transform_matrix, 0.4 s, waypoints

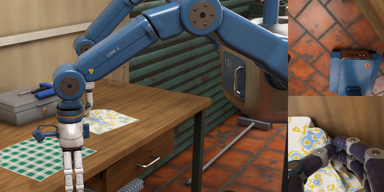R 582 -351 39, 5 -6 -100, 54 -84 8, 0, tips 0 -8 146, 12 5 147, -12 5 147. L 660 224 70, 0 0 -100, 0 -100 0, 126, tips 0 75 145, 12 -74 147, -12 -74 147. Camera 717 1200 567, -21 -93 -29, -98 22 1
right matrix: 0.839 0.543 0.045 0.582 0.545 -0.836 -0.064 -0.351 0.003 0.078 -0.997 0.039; gripper: 0.000; thumb: 0.000 -0.008 0.146; index: 0.012 0.005 0.147; middle: -0.012 0.005 0.147
left matrix: 1.000 0.001 0.000 0.660 0.001 -1.000 0.002 0.224 0.000 -0.002 -1.000 0.070; gripper: 0.126; thumb: 0.000 0.075 0.145; index: 0.012 -0.074 0.147; middle: -0.012 -0.074 0.147

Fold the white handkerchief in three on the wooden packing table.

right matrix: 0.836 0.539 0.097 0.563 0.548 -0.824 -0.143 -0.318 0.003 0.172 -0.985 0.033; gripper: 0.001; thumb: 0.000 0.002 0.141; index: 0.012 -0.004 0.144; middle: -0.012 -0.002 0.144
left matrix: 1.000 0.001 0.002 0.660 0.001 -1.000 0.001 0.225 0.002 -0.001 -1.000 0.070
